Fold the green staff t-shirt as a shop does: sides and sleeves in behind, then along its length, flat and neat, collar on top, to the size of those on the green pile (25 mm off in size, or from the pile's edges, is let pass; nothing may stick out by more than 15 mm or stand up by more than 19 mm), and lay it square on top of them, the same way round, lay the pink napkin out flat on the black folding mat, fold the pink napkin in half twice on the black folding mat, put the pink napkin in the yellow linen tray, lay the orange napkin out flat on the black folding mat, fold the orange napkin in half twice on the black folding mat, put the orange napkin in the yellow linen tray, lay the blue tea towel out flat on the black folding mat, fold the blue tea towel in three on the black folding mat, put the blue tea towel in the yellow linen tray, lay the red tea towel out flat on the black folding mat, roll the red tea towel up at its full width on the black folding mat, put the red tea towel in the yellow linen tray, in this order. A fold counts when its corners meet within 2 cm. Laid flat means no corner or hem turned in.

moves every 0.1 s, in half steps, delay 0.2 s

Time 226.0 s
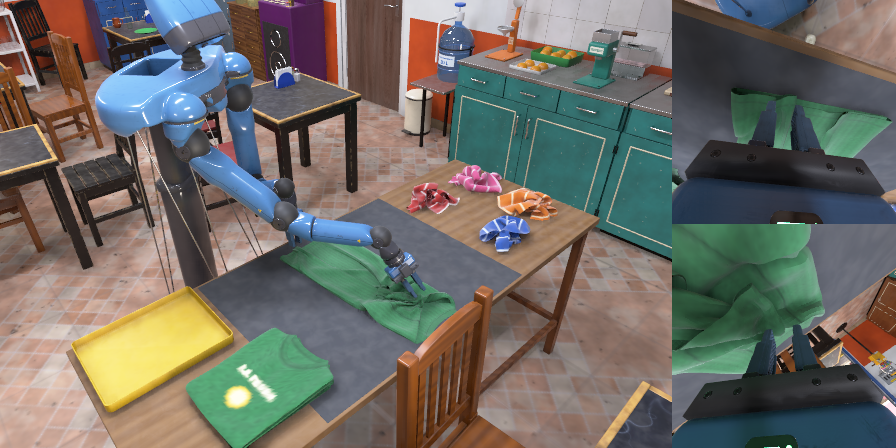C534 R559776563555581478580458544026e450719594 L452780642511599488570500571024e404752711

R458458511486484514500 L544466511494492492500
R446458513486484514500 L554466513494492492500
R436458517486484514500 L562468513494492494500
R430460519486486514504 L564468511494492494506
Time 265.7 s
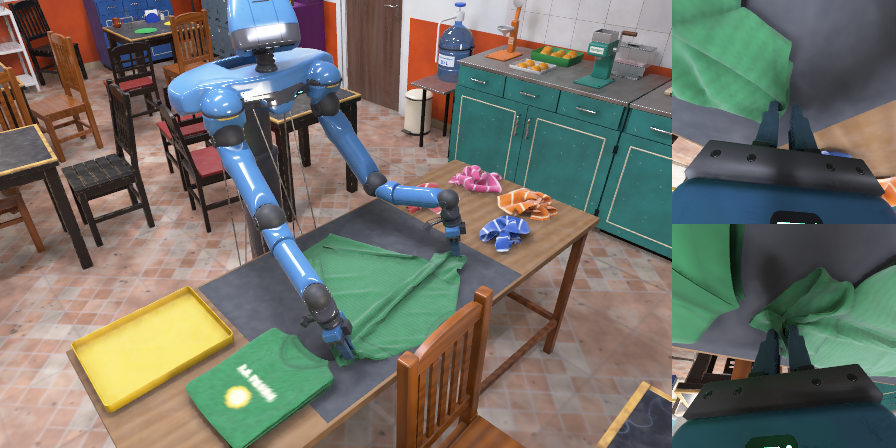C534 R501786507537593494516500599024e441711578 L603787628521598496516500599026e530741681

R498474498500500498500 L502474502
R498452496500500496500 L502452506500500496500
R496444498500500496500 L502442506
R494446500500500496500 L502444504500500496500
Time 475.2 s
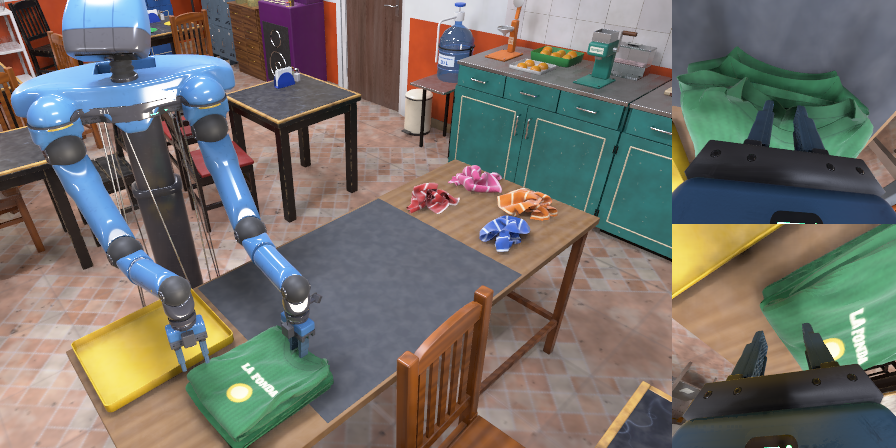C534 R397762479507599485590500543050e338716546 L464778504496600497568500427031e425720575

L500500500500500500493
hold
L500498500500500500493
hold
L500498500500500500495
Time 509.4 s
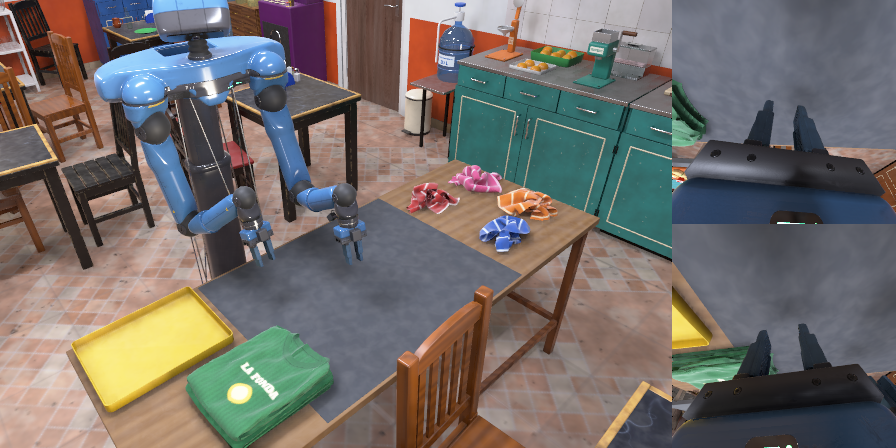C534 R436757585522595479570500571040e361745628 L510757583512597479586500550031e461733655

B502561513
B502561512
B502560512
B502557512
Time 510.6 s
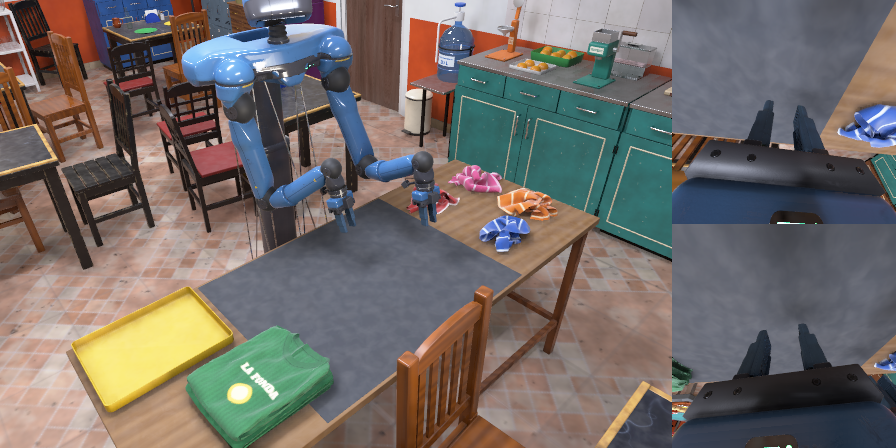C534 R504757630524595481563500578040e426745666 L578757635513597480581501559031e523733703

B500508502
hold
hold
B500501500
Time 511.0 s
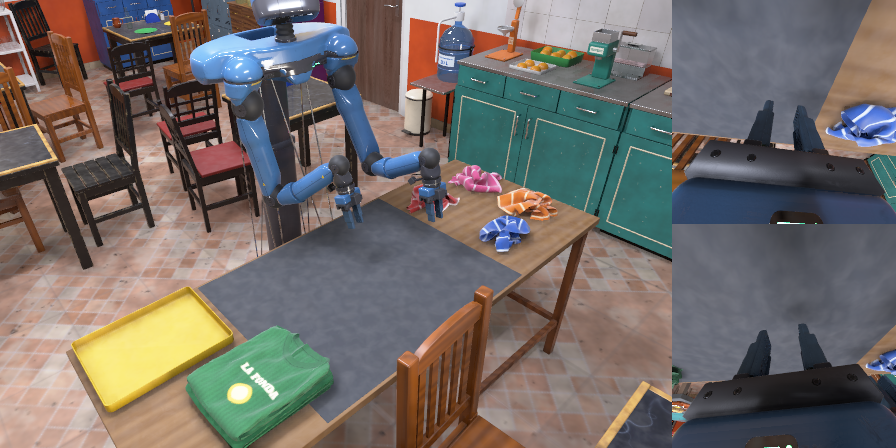C534 R510757635524595481562500578040e432745670 L583757641514597480580501559031e529733708

B500503500
B500504501
B500505501
B500506501
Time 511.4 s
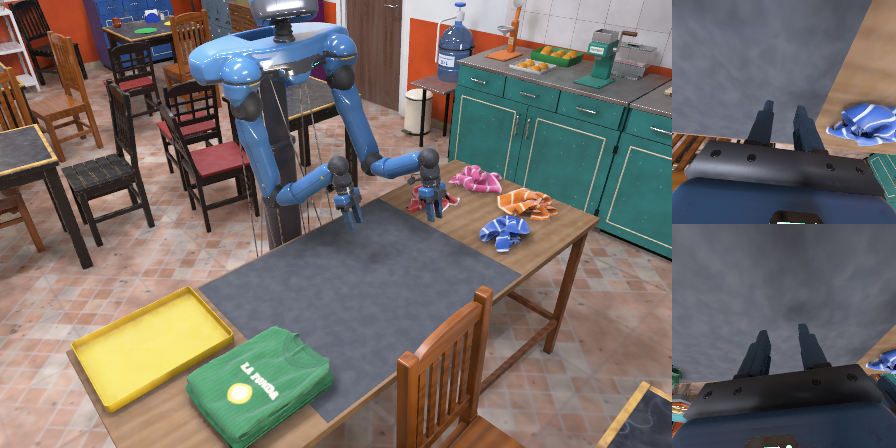C534 R509757634524595481562500578040e433745670 L583757640514597481580500559031e529733708

B500506501
B501506502
B501507502
B500508501
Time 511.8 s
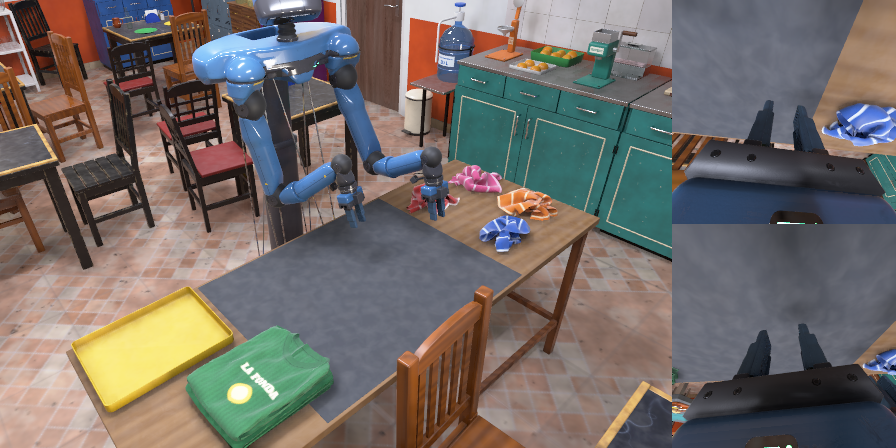C534 R512757637524595481562500579040e435745672 L586757643514597481580500560031e531733710

B500509501
B500510502
B500510503
B500510502
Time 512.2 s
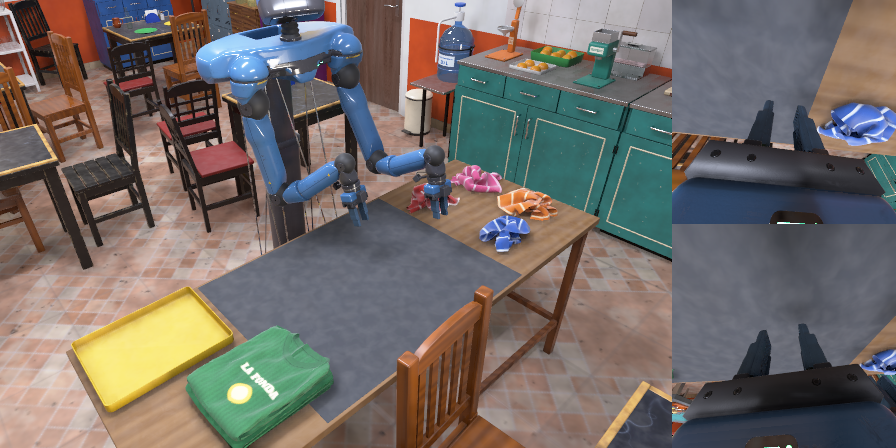C534 R515757639524595481561500579040e438745674 L589757646514597481580500560031e534733713

B501510502
B501510502
B501510502
B500511502
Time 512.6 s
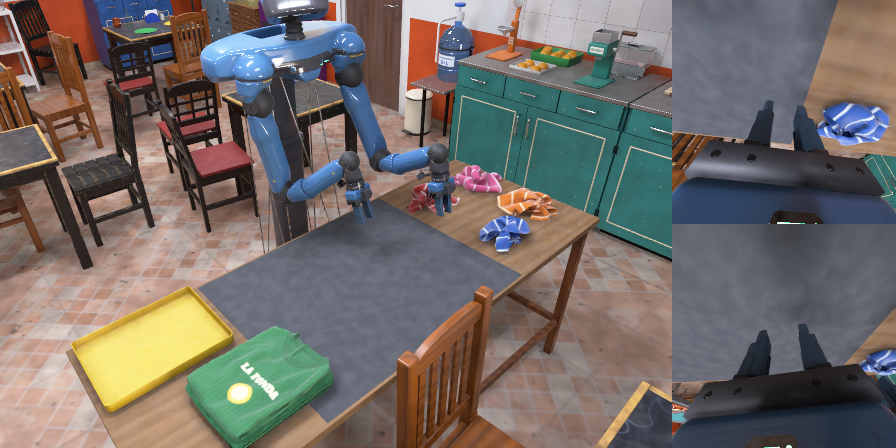C534 R520757642524595481561500579040e442745677 L593757649514597481579500561031e538733716

B500511502
B500510502
B501510503
B501510502
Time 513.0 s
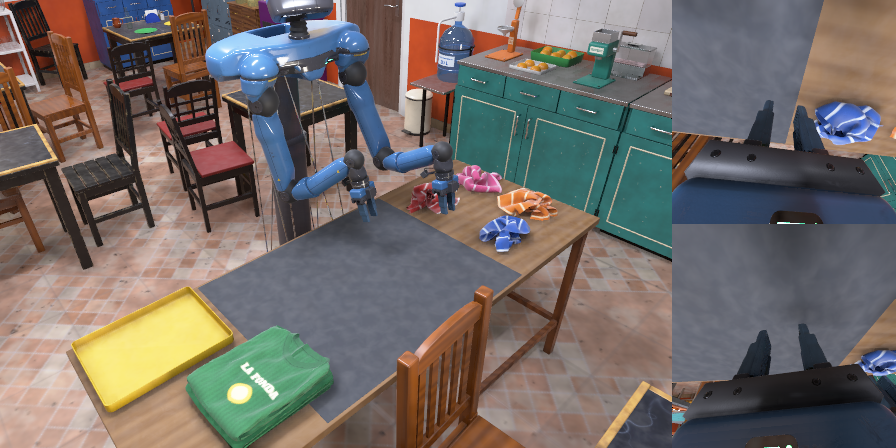C534 R524757646524595481560500580040e446745679 L597757653514597481579500561031e542733720

B500510502
B500509502
B500508502
B500508502
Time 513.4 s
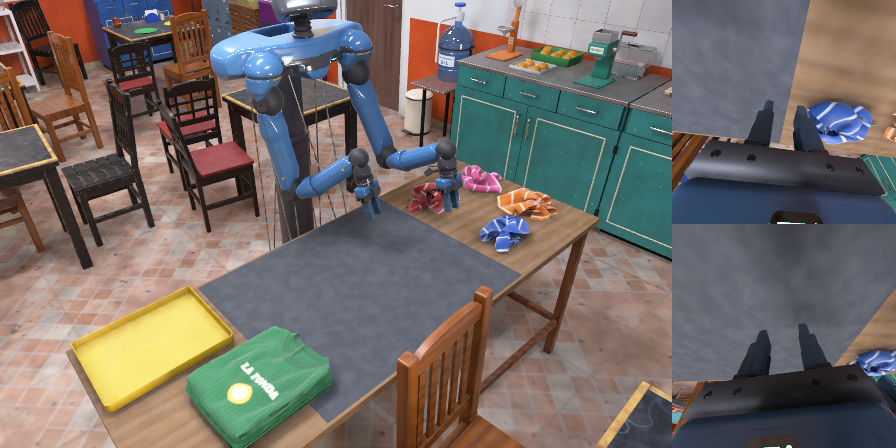C534 R528757649525595482560500580040e450745682 L602757657514597481579500562031e545733723

B500508501
B501507501
B501506501
B500505501
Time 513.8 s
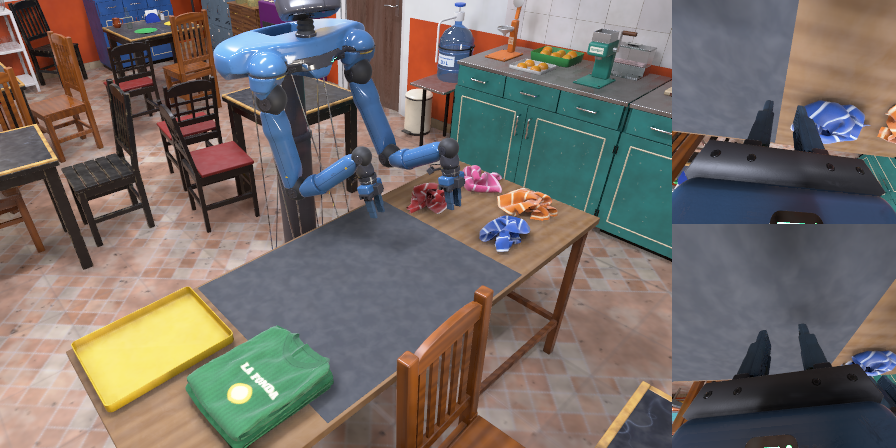C534 R531757651525595482559500580040e453745684 L604757660515597481578500562031e548733726

B500504501
B500503501
B500502501
B500502500
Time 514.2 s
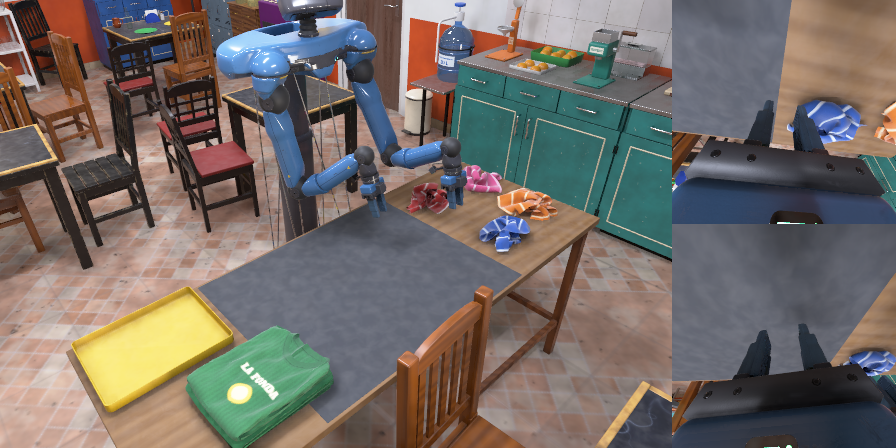C534 R533757653525595482559500581040e455745686 L607757662515597481578500562031e550733727

hold
hold
hold
hold
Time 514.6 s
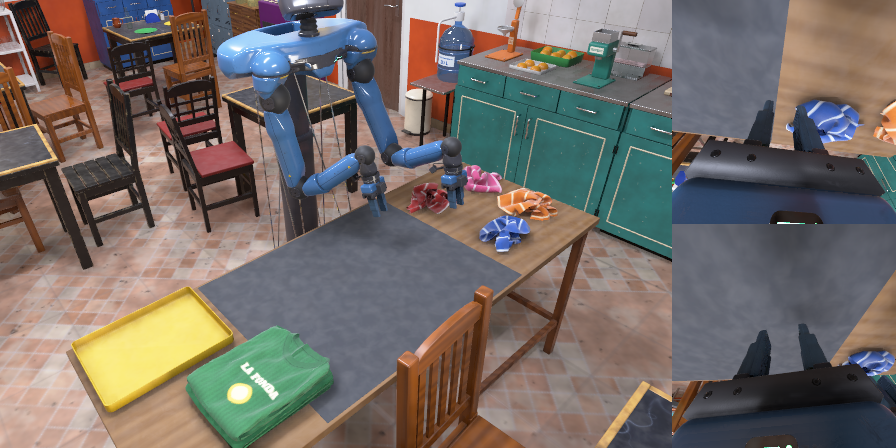C534 R534757653525595482559500581040e455745686 L607757662515597481578500562031e551733728

hold
hold
hold
hold
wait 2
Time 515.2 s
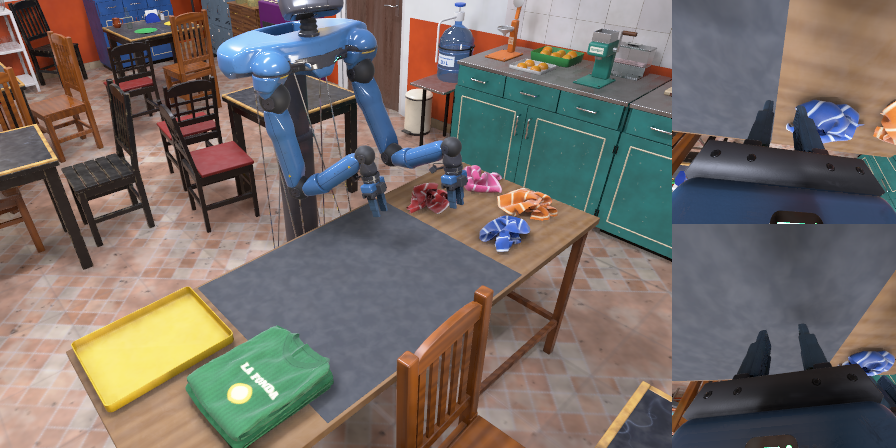C534 R533757653525595482559500581040e455745686 L607757662515597481578500562031e551733728

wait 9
R500496500 L500496500
R500484500e500486500 L500484500e500486500
R500468500e500468500 L500468500e500468500
R500456500e502458500 L500454500e500458500
R498448502e504458498 L498448502e502456498
R498452502e504458498 L500452500e502458498
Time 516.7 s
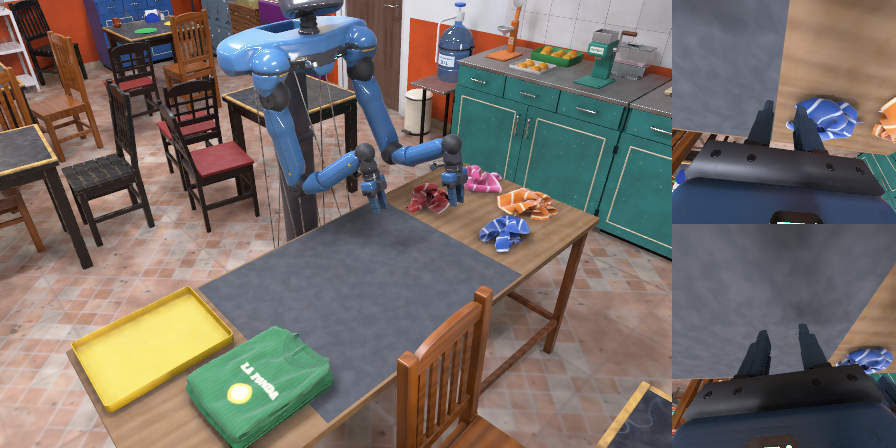C534 R534754653525595482559500581040e456741686 L607753662515597481578500562031e551729728

R500458500e502460500 L500458500e500460500
R500460500e500460500 L500460500e500460500
R500466500e496460502 L500466500e498460502
R500478500e492466502 L500478500e496468504
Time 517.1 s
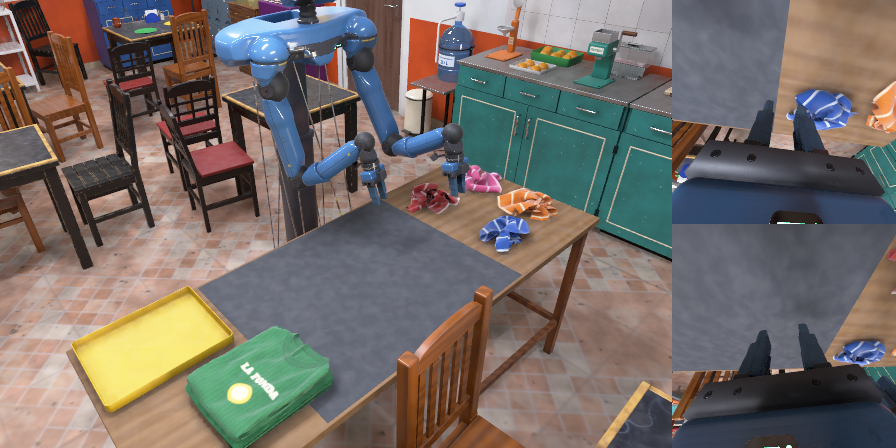C534 R533743653525595482559500581040e456732686 L607742662515597481578500562031e551720727

R500492500
hold
hold
hold
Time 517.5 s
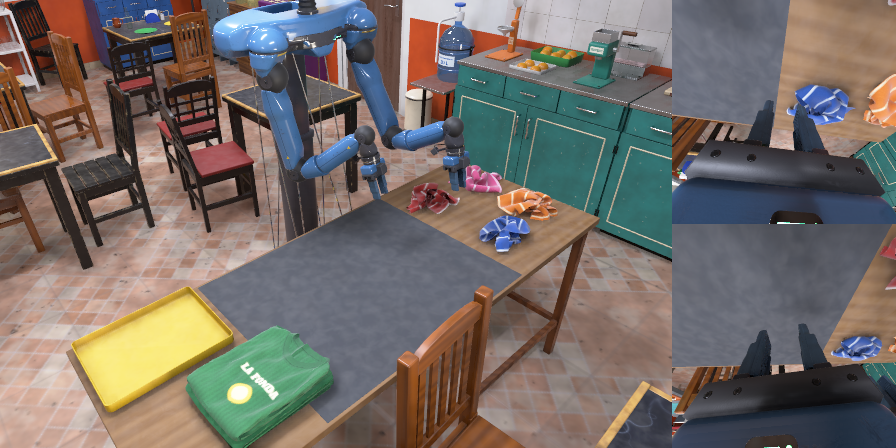C534 R533738653525595482559500581040e455725686 L607737662515597481578500562031e551713728

hold
B498502500
B493509499
B487518499
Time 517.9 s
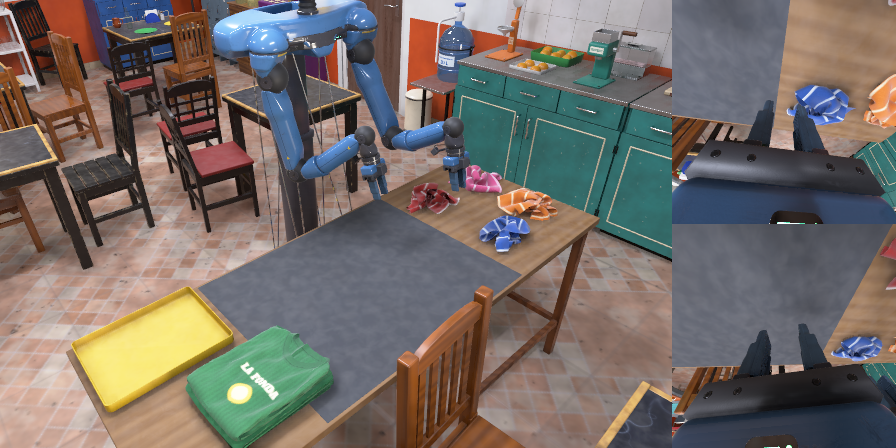C534 R534738653525595482559500581040e456726686 L607738662515597481578500562031e551714728

B481526499
B479528499
B482524499
B488516499
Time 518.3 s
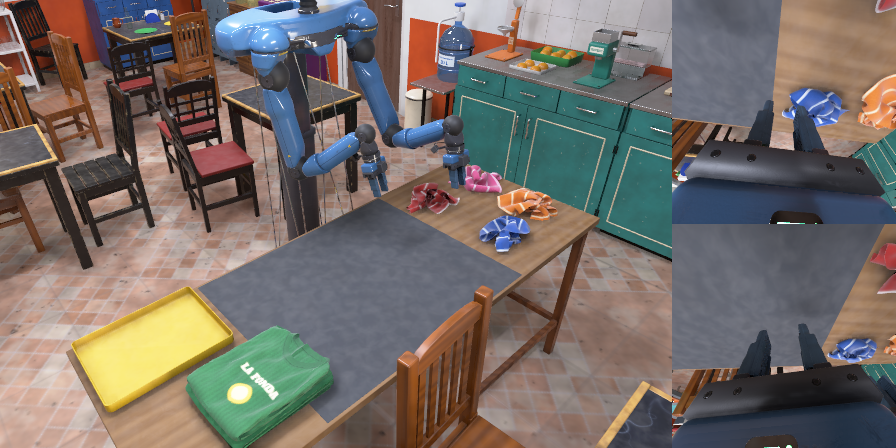C534 R535739661525595482559499580040e457726695 L608738669515597482578500562031e552714736

B495507499
B501505500
B503512502
B503522504
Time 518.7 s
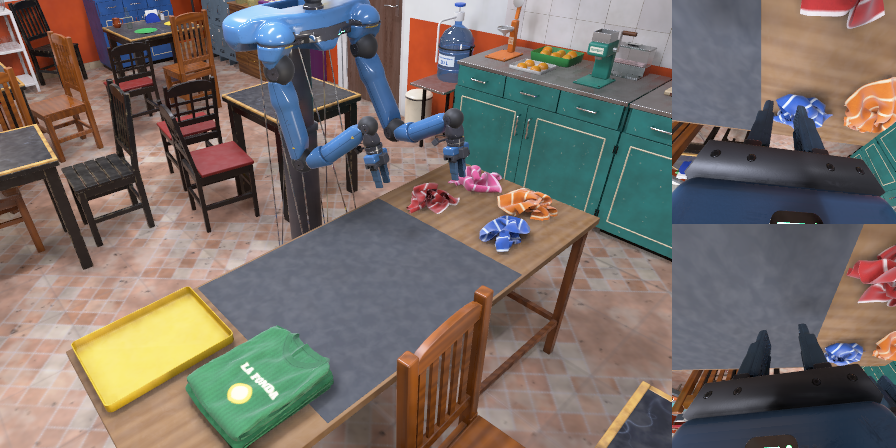C534 R537738673525595481560501580040e459726704 L611737681514597480579501562031e554714746

B503531506
B503539508
B504545509
B505550509
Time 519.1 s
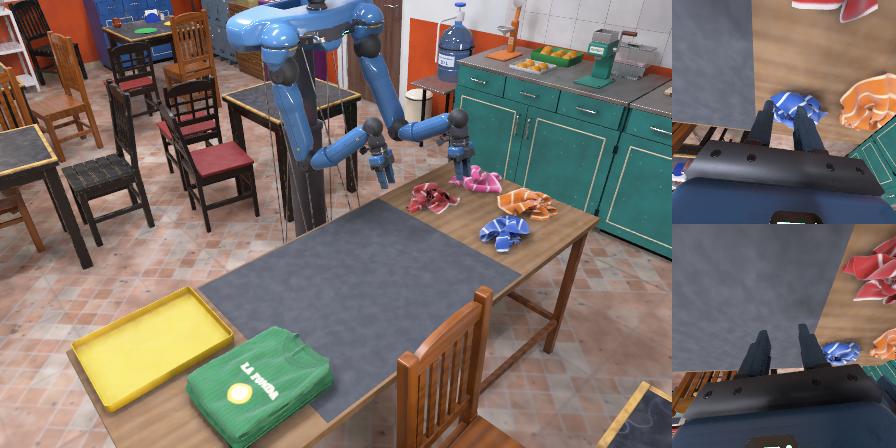C534 R544738675525595482559499581040e467726709 L618737684515597482578500563031e562714751

B506555509
B506558510
B506559511
B505561512
